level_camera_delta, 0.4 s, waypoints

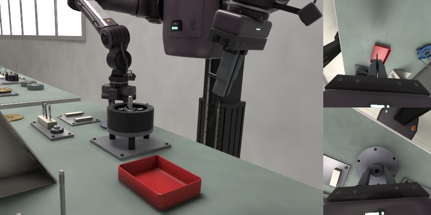R -141 268 973, 0 100 0, 95 0 -32, 38. L 107 70 483, -19 97 17, -66 0 -75, 5. Base. Camera 293, 1 22 98, 100 -4 0

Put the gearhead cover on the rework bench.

R500504500500500500490 L500500500500500500495 B500500500
